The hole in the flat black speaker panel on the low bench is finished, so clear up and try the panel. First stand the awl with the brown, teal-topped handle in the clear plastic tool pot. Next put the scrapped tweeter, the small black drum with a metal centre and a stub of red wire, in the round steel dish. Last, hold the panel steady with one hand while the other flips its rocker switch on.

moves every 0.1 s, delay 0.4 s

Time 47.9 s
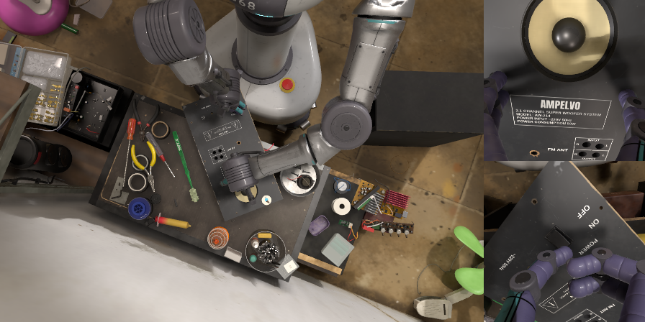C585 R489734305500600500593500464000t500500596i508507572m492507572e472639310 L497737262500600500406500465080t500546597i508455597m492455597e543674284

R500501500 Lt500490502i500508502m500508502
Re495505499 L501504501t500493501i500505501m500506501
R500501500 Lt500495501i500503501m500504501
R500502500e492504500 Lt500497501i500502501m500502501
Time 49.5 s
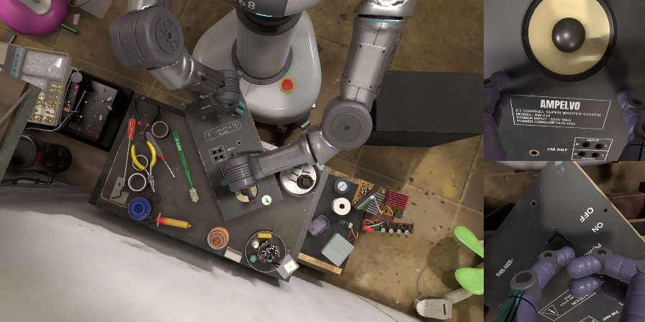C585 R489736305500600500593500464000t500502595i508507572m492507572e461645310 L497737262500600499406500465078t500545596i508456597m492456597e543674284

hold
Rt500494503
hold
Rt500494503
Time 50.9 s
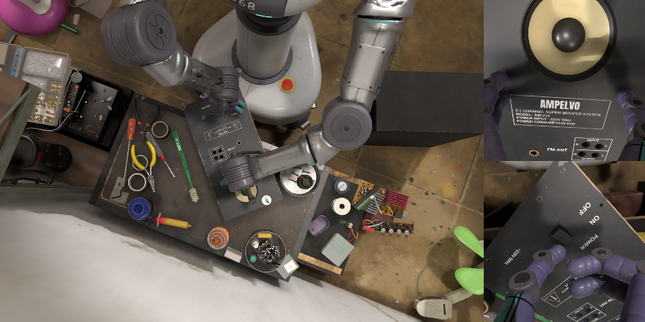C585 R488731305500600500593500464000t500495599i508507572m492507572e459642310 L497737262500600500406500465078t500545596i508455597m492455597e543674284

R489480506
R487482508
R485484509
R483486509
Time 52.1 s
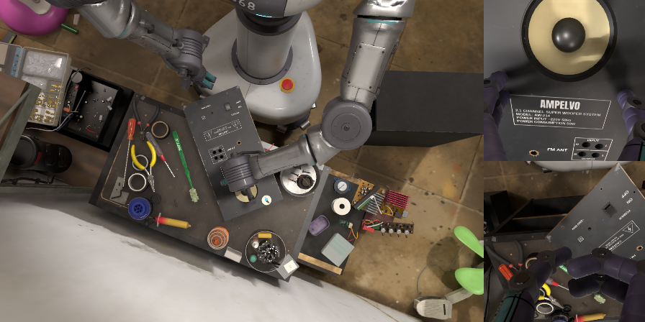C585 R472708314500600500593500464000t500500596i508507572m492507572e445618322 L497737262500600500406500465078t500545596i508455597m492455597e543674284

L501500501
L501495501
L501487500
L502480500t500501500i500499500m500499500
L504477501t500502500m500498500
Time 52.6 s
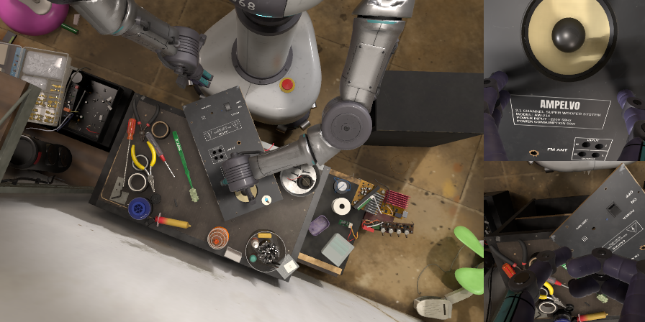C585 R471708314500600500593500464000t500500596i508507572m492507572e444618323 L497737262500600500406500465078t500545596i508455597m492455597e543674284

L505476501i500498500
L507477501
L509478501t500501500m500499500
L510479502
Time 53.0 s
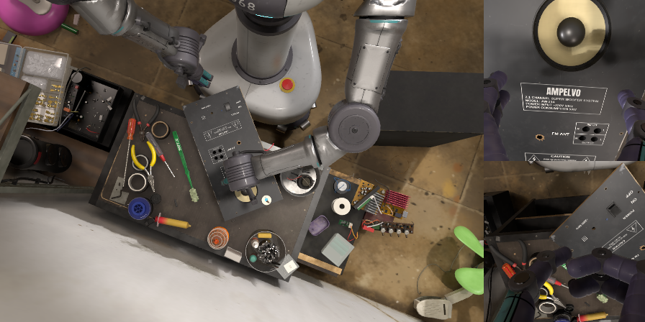C585 R471708314500600500593500464000t500500596i508507572m492507572e444618323 L498731262500600500406500465080t500546597i508455597m492455597e546672283

L512480502i500499500
L514481502t500501500
L515482502m500499500
L517483502
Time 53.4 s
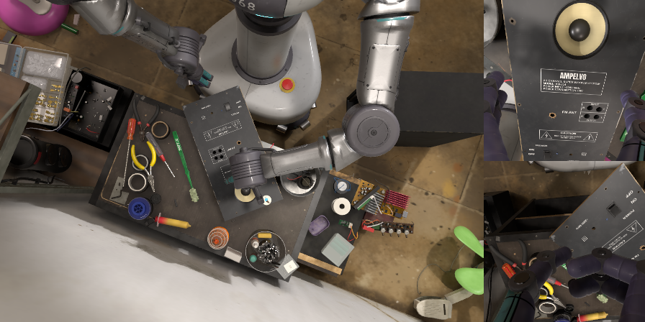C585 R471708314500600500593500464000t500500596i508507572m492507572e444618323 L501721263500600500406500465083t500548596i508453597m492453597e551667280

L519484502t500501500i500499500
L521485503
L522486503m500499500
L522487503
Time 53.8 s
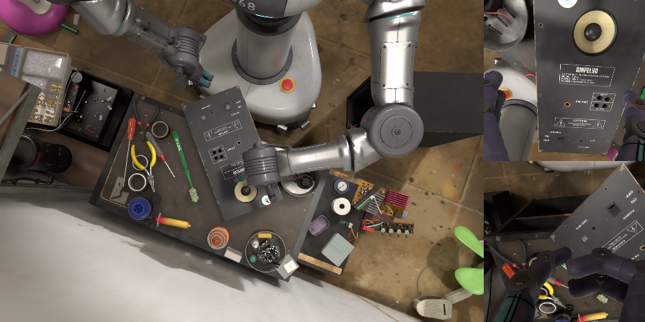C585 R471708314500600500593500464000t500500596i508507572m492507572e444618323 L507713264500600500406500465083t500549596i508452597m492452597e559662279

L521490503
L516493502
L511495501
hold
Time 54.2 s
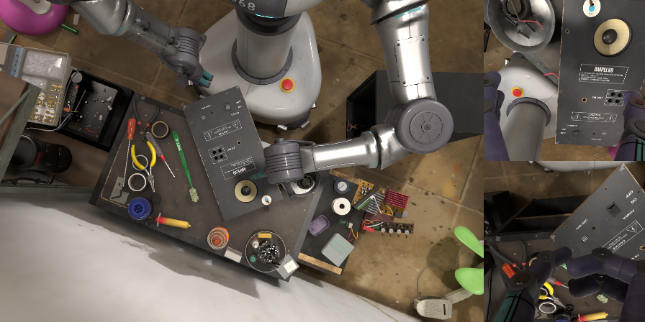C585 R471708314500600500593500464000t500500596i508507572m492507572e444618323 L516707265500600500406500465083t500550596i508451597m492451597e568658280

L502499500
hold
hold
hold
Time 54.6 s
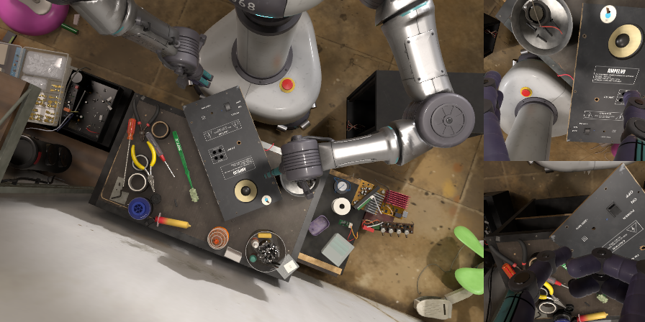C585 R471708314500600500593500464000t500500596i508507572m492507572e444618323 L522704266500600500406500465083t500550596i508451597m492450597e575656282

Rt500493503i500502507m500502507
Rt500477505i500514520m500514520
Rt500461503i500531525m500531525
Rt500459497i500537517m500537517
Rt500470495i500527506m500527506
Ri500516499m500516499
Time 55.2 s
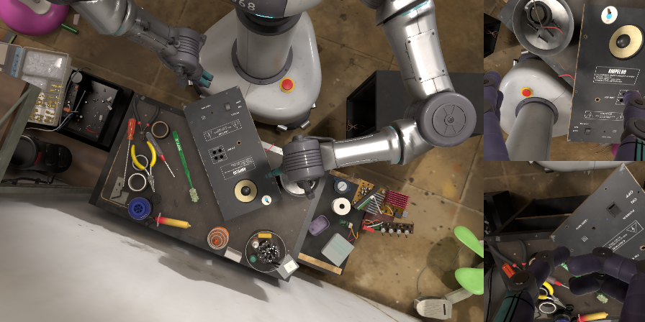C585 R471708314500600500593500464001t500496598i508508576m492508576e444618323 L523704266500600500406500465083t500550596i508451597m492450597e575656282

hold
hold
hold
hold
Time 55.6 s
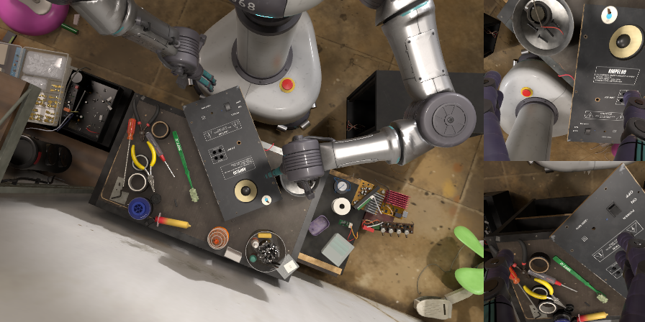C585 R471708314500600500593500464080t500453597i508544598m492544598e444618323 L523704266500600500406500465083t500550596i508451597m492450597e575656282

hold
hold
hold
hold
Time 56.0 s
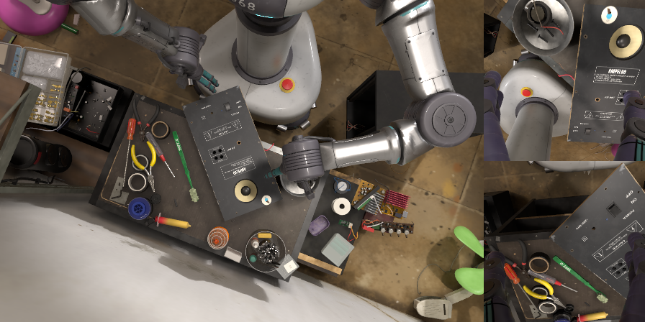C585 R471708314500600500593500464083t500450596i508549597m492549597e444618323 L523704266500600500406500465083t500550596i508451597m492450597e575656282

hold
hold
hold
hold
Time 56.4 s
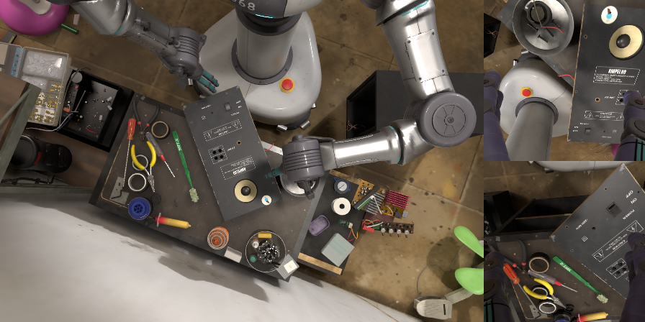C585 R471708314500600500593500464083t500450596i508549597m492549597e444618323 L523704266500600500406500465083t500550596i508451597m492450597e575656282

done
